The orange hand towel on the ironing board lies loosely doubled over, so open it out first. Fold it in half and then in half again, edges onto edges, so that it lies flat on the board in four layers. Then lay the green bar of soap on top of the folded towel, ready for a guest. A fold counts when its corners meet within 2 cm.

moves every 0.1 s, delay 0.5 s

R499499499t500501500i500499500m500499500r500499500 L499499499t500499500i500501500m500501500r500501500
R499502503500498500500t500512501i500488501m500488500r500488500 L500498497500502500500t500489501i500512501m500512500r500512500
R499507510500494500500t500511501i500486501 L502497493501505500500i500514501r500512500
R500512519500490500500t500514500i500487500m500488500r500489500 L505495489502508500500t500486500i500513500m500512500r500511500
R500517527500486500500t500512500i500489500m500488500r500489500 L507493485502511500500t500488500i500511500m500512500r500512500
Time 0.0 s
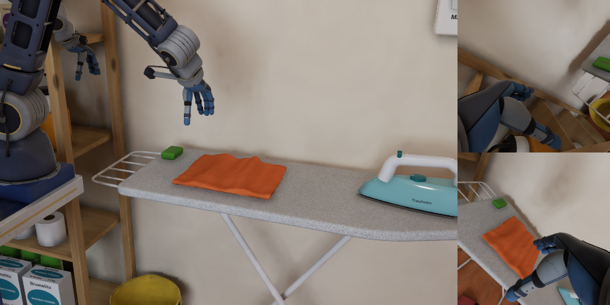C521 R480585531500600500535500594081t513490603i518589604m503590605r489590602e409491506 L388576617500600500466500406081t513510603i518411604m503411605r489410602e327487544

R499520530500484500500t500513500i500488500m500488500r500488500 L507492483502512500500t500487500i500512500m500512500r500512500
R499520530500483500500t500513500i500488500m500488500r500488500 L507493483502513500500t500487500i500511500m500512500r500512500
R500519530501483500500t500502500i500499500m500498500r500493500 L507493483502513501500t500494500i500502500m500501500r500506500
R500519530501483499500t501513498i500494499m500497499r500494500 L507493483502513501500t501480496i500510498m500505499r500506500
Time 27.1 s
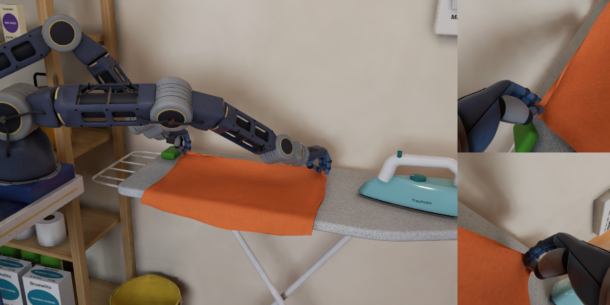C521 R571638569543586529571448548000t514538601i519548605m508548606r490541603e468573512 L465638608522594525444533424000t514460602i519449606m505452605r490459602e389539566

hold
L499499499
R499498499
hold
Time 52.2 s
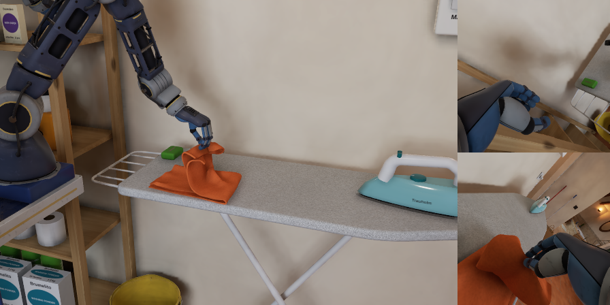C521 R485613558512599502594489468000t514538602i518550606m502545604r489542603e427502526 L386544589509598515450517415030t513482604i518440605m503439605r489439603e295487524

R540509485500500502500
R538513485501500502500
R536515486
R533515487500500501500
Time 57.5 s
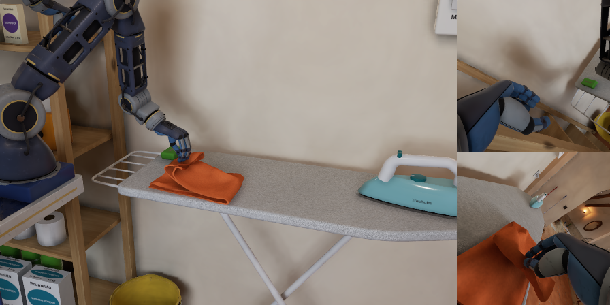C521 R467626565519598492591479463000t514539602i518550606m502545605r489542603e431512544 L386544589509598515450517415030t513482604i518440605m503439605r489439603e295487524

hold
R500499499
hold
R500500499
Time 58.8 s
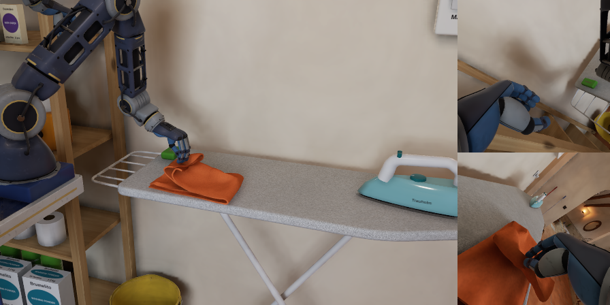C521 R466627565520598492591479463000t514539602i518550606m502545605r489542603e431513544 L386544589509598515450517415030t513482604i518440605m503439605r489439603e295487524

R489511502494499486500
R490510502495499485500
R492509502495499485500e496534530
R493509501494499485500
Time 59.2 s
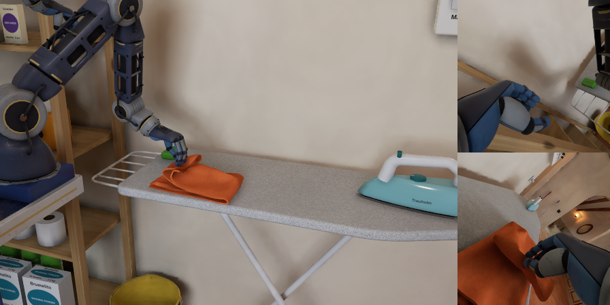C521 R464630566530595488588468465000t514539602i518550606m502546605r489542603e431516550 L386544589509598515450517415030t513482604i518440605m503439605r489439603e295487524

R494509501494499486500
R496507501496500489500
R497504500498500493500t505532477
R498502499499500496500
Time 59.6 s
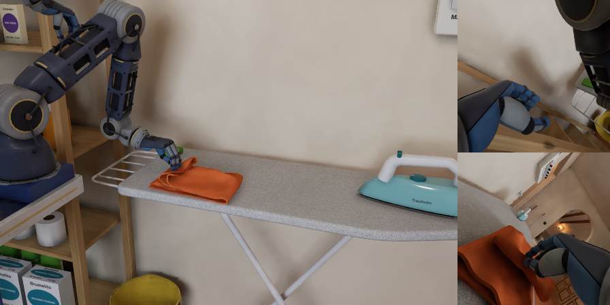C521 R461635567550584482579446470000t514539602i518551606m501545605r489541603e429529565 L386544589509598515450517415030t513482604i518440605m503439605r489439603e295487524

hold
hold
hold
Rt505532478
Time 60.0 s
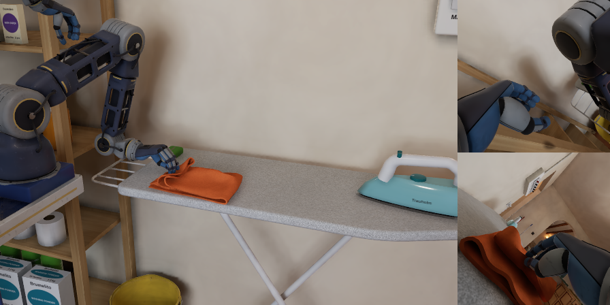C521 R459638568565572476568431475000t514540602i518551606m501545605r489541603e427543576 L386544589509598515450517415030t513482604i518440605m503439605r489439603e295487524

Rt503522487i499480491m503495496r500505501
Rt500496499i500499498m502508500r500513501
Rt499475503i500514500m501517501r499521500
Rt499470503i500517500m501517501r500521499
Rt499473502i500516500m502516500
Rt500488500i500507500m501508500r501507499
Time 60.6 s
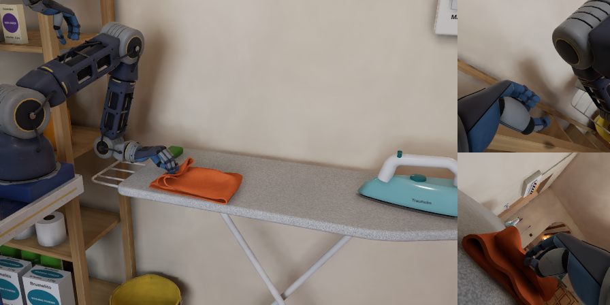C521 R459638568567570476566429475000t514540602i518551606m501545605r489542603e426545577 L386544589509598515450517415030t513482604i518440605m503439605r489439603e295487524

Rt500497500i500501500
hold
hold
hold
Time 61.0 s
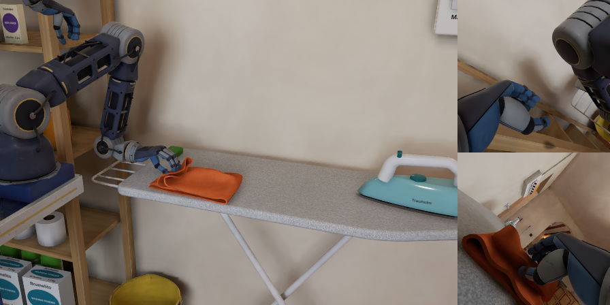C521 R459638568567570476566429475034t513517605i518565606m502562606r489563603e426545577 L386544589509598515450517415030t513482604i518440605m503439605r489439603e295487524

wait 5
R499501500
R499502500
R497501500t500500499
R495500501
R493500501
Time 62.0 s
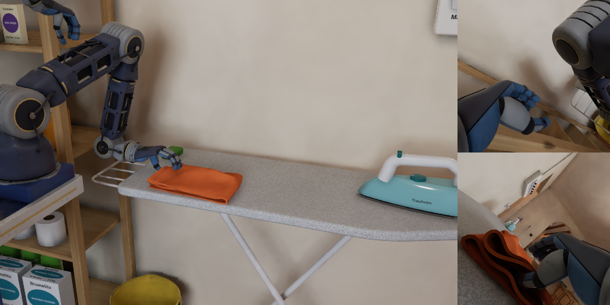C521 R459638568567570476566429475044t513511605i518568606m503568606r490568602e426545577 L386544589509598515450517415030t513482604i518440605m503439605r489439603e295487524

R493499501
R494499502
R494499502t499497501
R490497503
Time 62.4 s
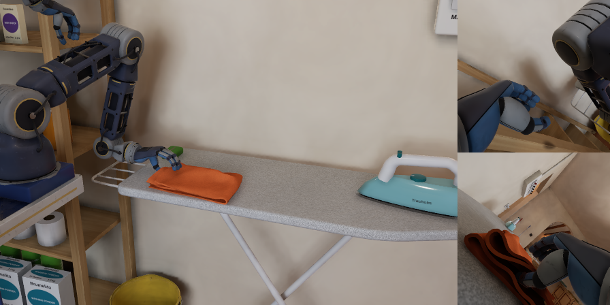C521 R458639568567570476566429475043t513513604i518568606m503568606r490568602e426546578 L386544589509598515450517415030t513482604i518440605m503439605r489439603e295487524

R485494504
R483492504501500502500t500498500e494492500
R482489504501500504500e496487496
R485486501503500508500t500501500
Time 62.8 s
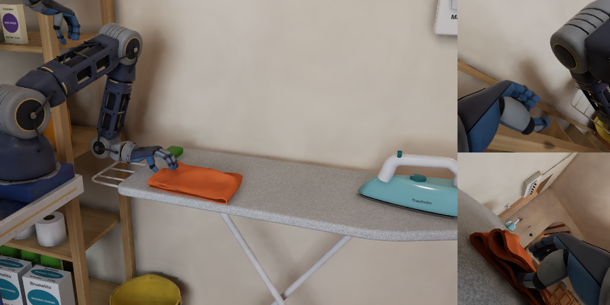C521 R455639569567570476566429475043t513513604i518568606m503568606r490568602e424546579 L386544589509598515450517415030t513482604i518440605m503439605r489439603e295487524

R490484497505500512500
R497484495505500514500
R501486494505500514500
R503489492505500514500
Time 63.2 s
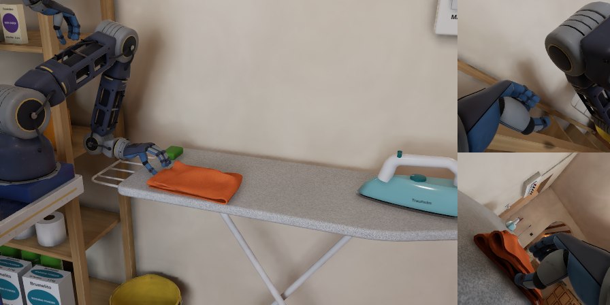C521 R449637571565572476567431475045t512510605i518568606m503568606r490568602e421545580 L386544589509598515450517415030t513482604i518440605m503439605r489439603e295487524

R503492490505500514500
R505496489506500514500
R506500489506500514500e512481468
R507502489505500514500e513485469
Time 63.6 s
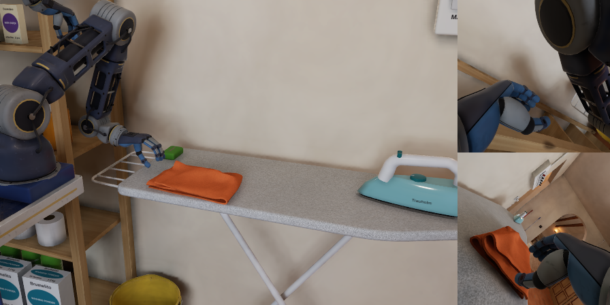C521 R445631570551584482579446471044t512511605i518568606m503568606r490568602e422531572 L386544589509598515450517415030t513482604i518440605m503439605r489439603e295487524

R507504488505500513500
R506504491504500510500
R503502494502500506500
R501500497501500503500
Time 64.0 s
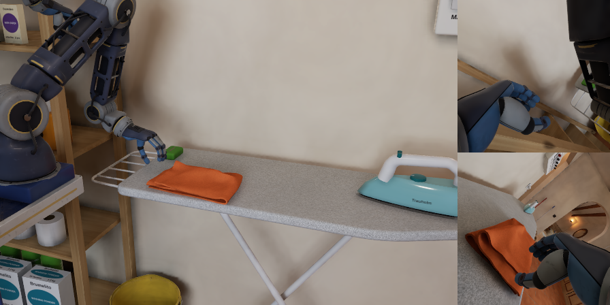C521 R447629566532594489588466467044t512511605i518568606m503568606r490568602e425519558 L386544589509598515450517415030t513482604i518440605m503439605r489439603e295487524

hold
hold
R504502495499500496500
R510505490497500491500
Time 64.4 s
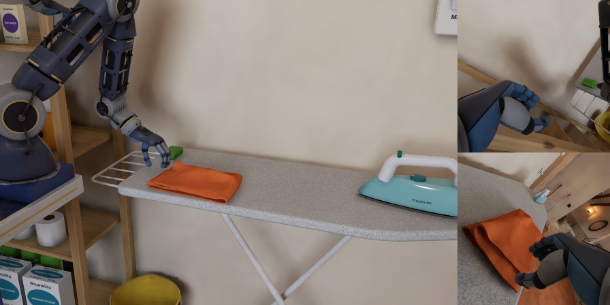C521 R449631563515599495593484466044t512511605i518568606m503568606r490568602e430513547 L386544589509598515450517415030t513482604i518440605m503439605r489439603e295487524

R514507486496500488500
R515508485495500487500
R512510488496500489500
R508512491497500492500
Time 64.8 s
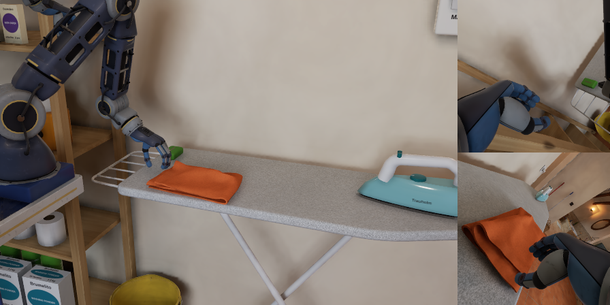C521 R450631562514599495593485466044t512511605i518568606m503568606r490568602e430513545 L386544589509598515450517415030t513482604i518440605m503439605r489439603e295487524

R503510495
R500506498e506509502
R498502500
R496500501
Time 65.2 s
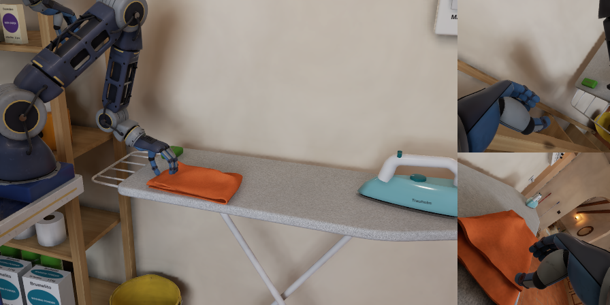C521 R456634557531594489589467467044t512511605i518568606m503568606r490568602e434520551 L386544589509598515450517415030t513482604i518440605m503439605r489439603e295487524

R494500501t501500500
R494500500
R494499500
R494499501
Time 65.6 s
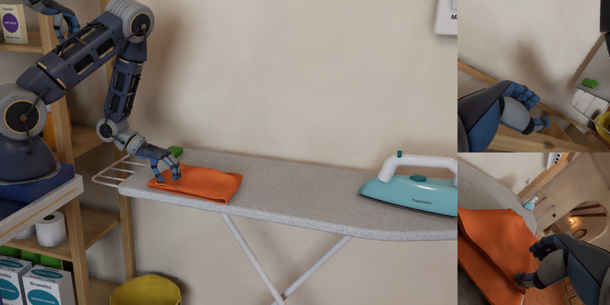C521 R458638555535593487587462468044t512511605i518568606m503568606r490568602e437527555 L386544589509598515450517415030t513482604i518440605m503439605r489439603e295487524

Rt500498500
hold
hold
R501495499
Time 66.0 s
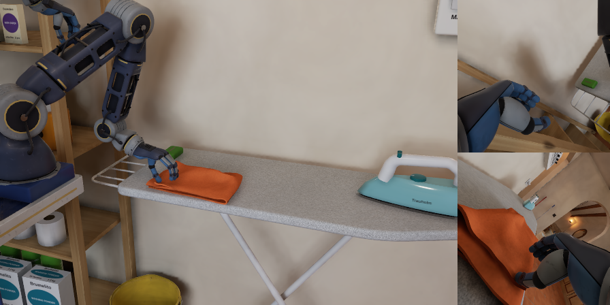C521 R456638556535593487587462468043t513512605i518568606m503568606r490568602e437528556 L386544589509598515450517415030t513482604i518440605m503439605r489439603e295487524

R503492498
R505495497
R507500496
R506505497t500501500
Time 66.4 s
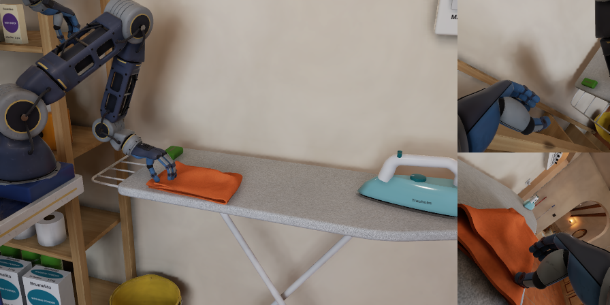C521 R455638556535593487587462468044t513512605i518568606m503568606r490568602e436528557 L386544589509598515450517415030t513482604i518440605m503439605r489439603e295487524

R502507498
R500504499
hold
R498500500
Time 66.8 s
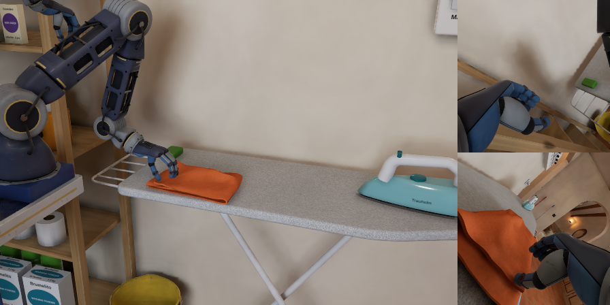C521 R456637555535593487587462468045t513510605i518568606m503568606r490568602e436526555 L386544589509598515450517415030t513482604i518440605m503439605r489439603e295487524

R496500500
R494500501
R494499501
R494499501t499498500
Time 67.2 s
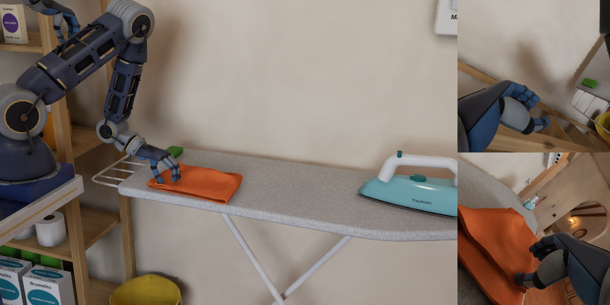C521 R458639555535593487587462468044t513511605i518568606m503568606r490568602e437528556 L386544589509598515450517415030t513482604i518440605m503439605r489439603e295487524

R494499501
Rt499497500
hold
Rt500496500
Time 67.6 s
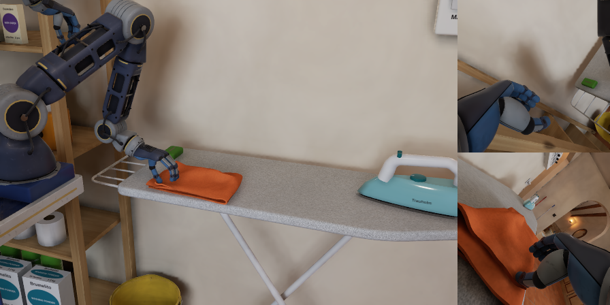C521 R456639555535593487587462468042t513513604i518568606m503568606r490568602e437528557 L386544589509598515450517415030t513482604i518440605m503439605r489439603e295487524

hold
R499499499t500499500i500499500m500499500r500496500
R499495499t500506499i500496499m500498499r500494500e501497496
R497492500t500504500i500495500m500495500r500496500
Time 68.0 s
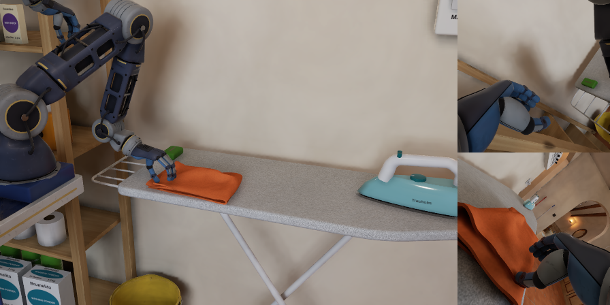C521 R454639556535593487587462468043t513512604i518568606m503568606r490568602e436529558 L386544589509598515450517415030t513482604i518440605m503439605r489439603e295487524

R492495502t501512498i500493499m500496499r500496500
R488500505t500501500i500498500m500497500r499500500
R489503504t501511498i500493499m500496499r500495500
R492504502t499496501i500501500m500499500r500501500
R496502500
Rr500503500
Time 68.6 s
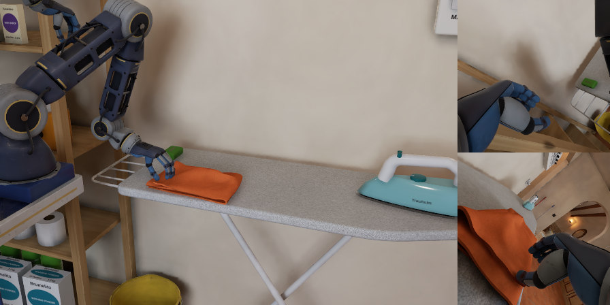C521 R453637556535593487587462468035t513516604i518564605m503565605r490563602e436527557 L386544589509598515450517415030t513482604i518440605m503439605r489439603e295487524

hold
hold
R501500499503500505500t500495500i500505500m500505500r500504500
R503501498505500511500
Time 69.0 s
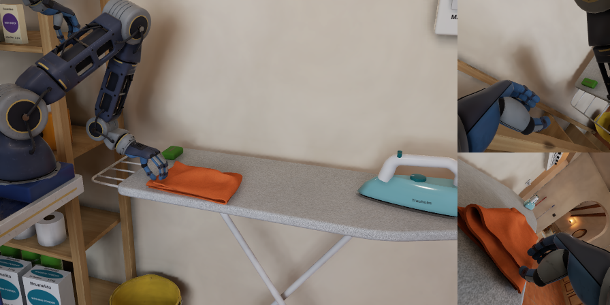C521 R449639558535593487587462468027t513521604i518560605m503561605r489561602e434529560 L386544589509598515450517415030t513482604i518440605m503439605r489439603e295487524

R504501497505500514500
R504501498505499514500
R504501498505500513500e508486470
R504501498505500512500
R502503498503500508500
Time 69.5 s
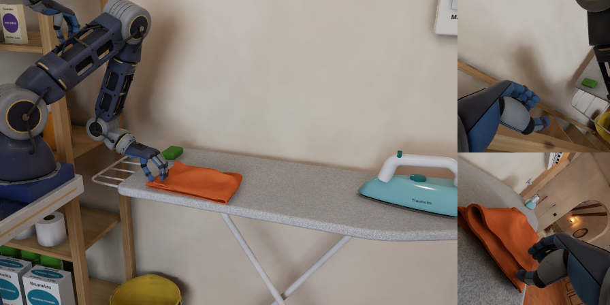C521 R450639558533594489588466467034t512516604i518563605m503563605r489564602e434528559 L386544589509598515450517415030t513482604i518440605m503439605r489439603e295487524

R501504499t500501500r500497500
R501503499t501513499i500494500m500497500r500495500
R501501499t502526494i500486498m500493499
R502499498t504538486i499478495m500489498r500497500
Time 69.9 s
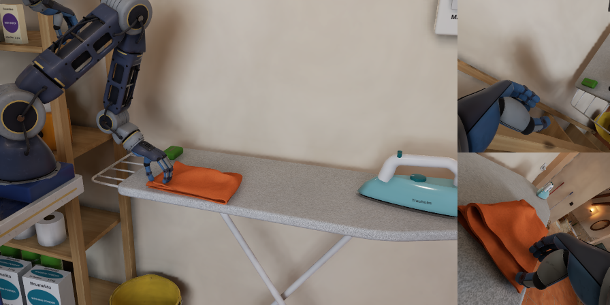C521 R451640558512599496593487466042t512512604i518567605m503567605r489567602e438521546 L386544589509598515450517415030t513482604i518440605m503439605r489439603e295487524

R502499498t505536482i499477493m500486497r500495500
R502499498t503522488m500488497r500493500
R502499498t502512494i500485495m500492498r500493500
R502499498t502509496i500486496m501494499r500494500
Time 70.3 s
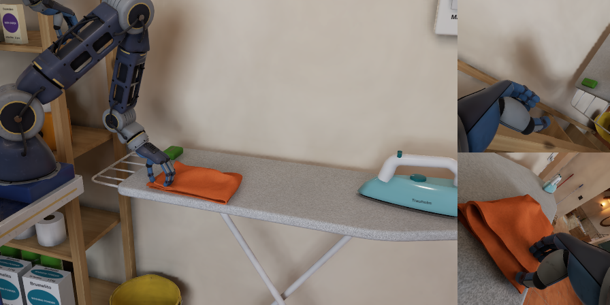C521 R452642557505600498594494466038t512515604i518565605m503566605r489564602e439520543 L386544589509598515450517415030t513482604i518440605m503439605r489439603e295487524

R502499498t502510496i500485496m501494499r500496500
R502499498r500496500
R502499498t502515493i500482494m500492498r500497500
R502499498t503519489i499480492m500491497r500497500
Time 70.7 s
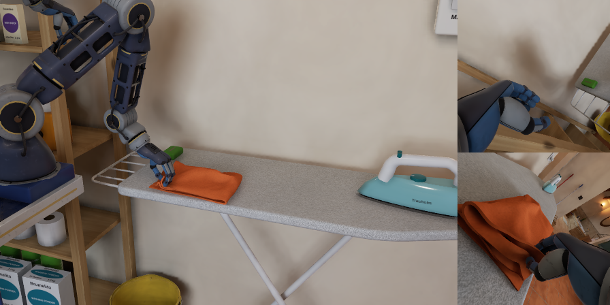C521 R453642557505600498594494466001t514541598i517554604m503555603r489558602e440520542 L386544589509598515450517415030t513482604i518440605m503439605r489439603e295487524

R502499498t503522486i499478490m500490496
R502499498t503525484i499476489m500489496r500497500
R502499498
R502499498t505525483i502475488
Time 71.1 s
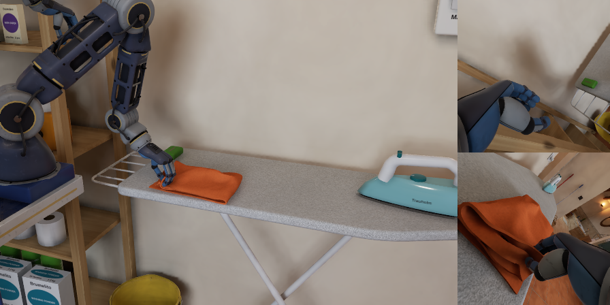C521 R454642557505600498594494466001t514540599i517554605m504553604r489553602e440520542 L386544589509598515450517415030t513482604i518440605m503439605r489439603e295487524

R502499498t504525483i500474488m502489495r500498500
hold
Rt504526482m501489495
Ri498473488
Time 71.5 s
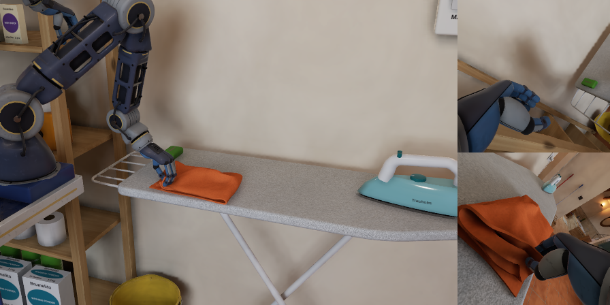C521 R455641556505600498594494466000t513541599i515553605m503551604r489549602e440520541 L386544589509598515450517415030t513482604i518440605m503439605r489439603e295487524

Rm500488495r500499500
Ri498472487
Rt503527481r500499500
R499497499r500499500
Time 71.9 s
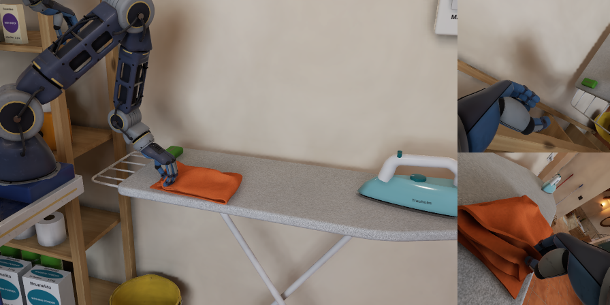C521 R456641556505600498594494465000t516541600i518553605m504550604r489546602e440519540 L386544589509598515450517415030t513482604i518440605m503439605r489439603e295487524

R499494499
hold
R499498499
hold
hold
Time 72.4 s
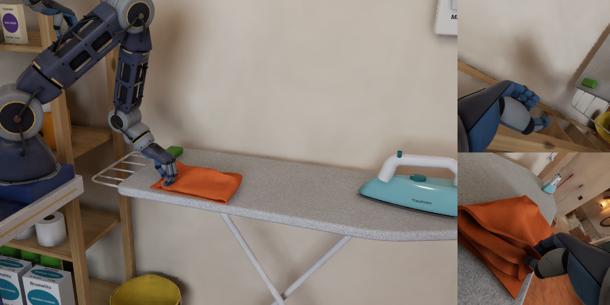C521 R456641556506600498594494466000t515541600i517553606m503548604r489545602e440519540 L386544589509598515450517415030t513482604i518440605m503439605r489439603e295487524

R499499500501500503500t503525484i499474488
R499499500502500505500t500510495i500483494m501496498r500504500
R499499500503500505500t498492503i500495498m501502500r500507500
R498500499503500505500t497483504i499501499m501506500r500508500
R498500499502500506500t496479504i499503499m500508500r500509500
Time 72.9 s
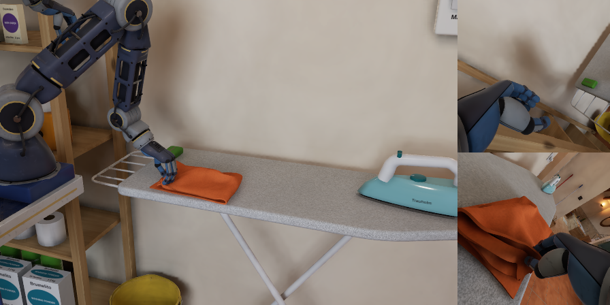C521 R456640556505600498594494466000t515541600i517553606m503548604r489545602e439518540 L386544589509598515450517415030t513482604i518440605m503439605r489439603e295487524

R498500499502500506500t497482502i499505500
R499499499t499493500i500503500m500503500
Rt500501500i500501500r500501500
hold
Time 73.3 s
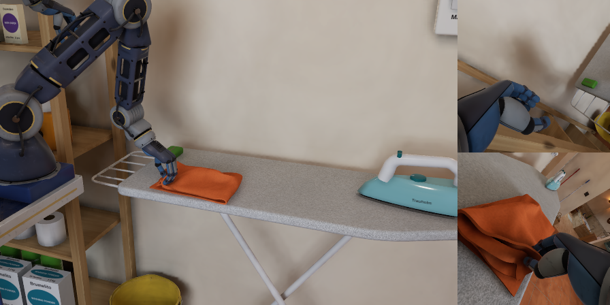C521 R455640556500600501594501466000t516540601i519554606m503549605r489548602e439517537 L386544589509598515450517415030t513482604i518440605m503439605r489439603e295487524

Rm500500501
hold
hold
R499496500499500498500
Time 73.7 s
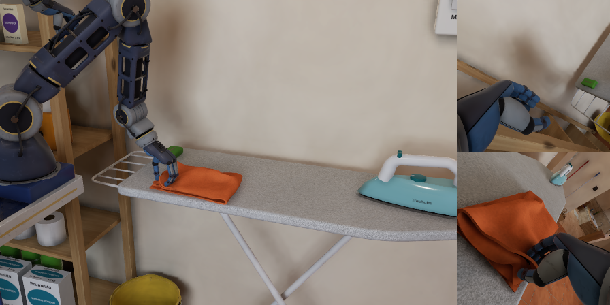C521 R454640556492600503594508466025t512519605i517556605m503557605r489557602e439515535 L386544589509598515450517415030t513482604i518440605m503439605r489439603e295487524

R499494500498500496500t500501500i500499500m500499500r500496500
R498496499498500495500t501514496i500494498m500496498r500494500
R497498499498500495500t503526490i500486496m500492497e502504506
Rt504531485i499483494m500490496
R499499499500500499500t500496502i500502501m500501501r500498500
